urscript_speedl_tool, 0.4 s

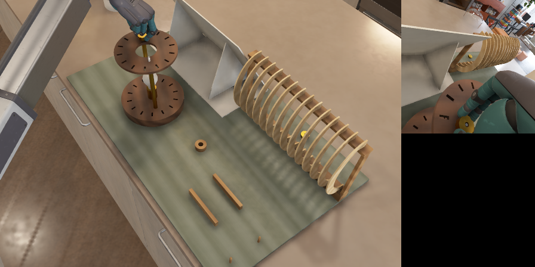R -160 746 911, -1 100 2, 92 2 -40, 16, tips 16 30 122, 24 59 122, 6 63 122, -8 29 64, -17 31 57. Base. Camera 1918, 0 80 60, 100 0 0

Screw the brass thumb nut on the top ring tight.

speedl(in_tool([-0.015, -0.015, -0.003, 0.02, 0.00, 0.05]), a=5)
rq_move(253)
set_thumb([0.000, 0.007, -0.004])
set_index([0.000, 0.000, 0.000])
set_middle([0.001, -0.003, 0.000])
set_ring([0.000, 0.000, 0.000])
set_little([0.000, 0.000, 0.000])
set_base([0.000, 0.000, 0.000])
